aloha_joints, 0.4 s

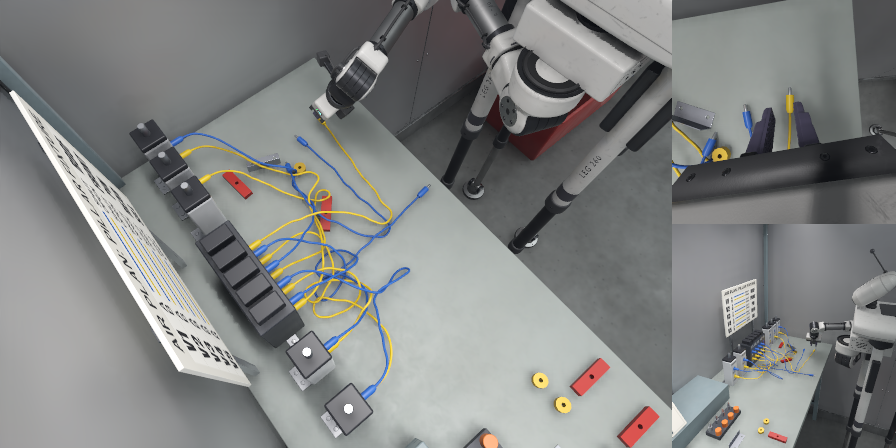R joints 114 99 -88 132 69 -93 103, 493 -371 954, 5 -50 -87, -100 -9 0, 25. Torso joints 634. Base. Camera 885 192 1846, -23 -32 -92, -76 64 -3
[1.982, 1.723, -1.534, 2.304, 1.200, -1.619, 1.803, 0.23, 0.634, 0.000, 0.000, 0.000]

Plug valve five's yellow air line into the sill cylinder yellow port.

[1.982, 1.706, -1.564, 2.304, 1.169, -1.618, 1.822, 0.23, 0.634, 0.000, 0.000, 0.000]
